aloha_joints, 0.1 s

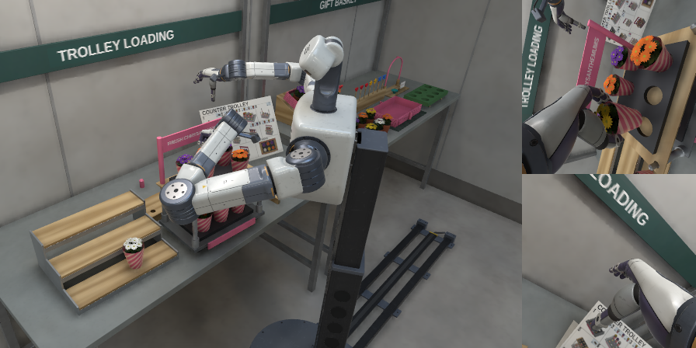R joints 87 82 -82 114 -145 69 -109, 579 -480 425, 37 -21 -91, 78 -45 43, 96, tips 15 -12 123, 21 106 124, 4 106 125, -13 107 122, -28 104 102. L joints 73 22 -71 131 45 -90 24, 424 -29 360, 39 17 -91, -40 91 0, 62, tips 14 -8 124, 24 -84 125, 6 -86 125, -10 -42 56, -22 -42 51. Torso joints 876. Base. Camera 18 1227 1132, 14 -83 -53, -98 -20 6
[1.274, 0.388, -1.245, 2.285, 0.793, -1.568, 0.414, 0.65, 0.014, -0.008, 0.124, 0.024, -0.084, 0.125, 0.006, -0.086, 0.125, -0.010, -0.042, 0.056, -0.022, -0.042, 0.051, 1.525, 1.426, -1.425, 1.993, -2.536, 1.202, -1.898, 1.00, 0.015, -0.012, 0.123, 0.021, 0.106, 0.124, 0.004, 0.106, 0.125, -0.013, 0.107, 0.122, -0.028, 0.104, 0.102, 0.876, 0.000, 0.000, 0.000]

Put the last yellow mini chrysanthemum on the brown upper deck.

[1.276, 0.242, -1.320, 2.274, 0.719, -1.640, 0.524, 0.49, 0.014, -0.023, 0.123, 0.023, -0.077, 0.125, 0.006, -0.076, 0.124, -0.011, -0.042, 0.056, -0.022, -0.042, 0.051, 1.524, 1.427, -1.426, 1.994, -2.538, 1.200, -1.896, 1.00, 0.015, -0.012, 0.123, 0.021, 0.106, 0.124, 0.004, 0.106, 0.125, -0.013, 0.107, 0.122, -0.028, 0.104, 0.102, 0.877, 0.000, 0.000, 0.000]
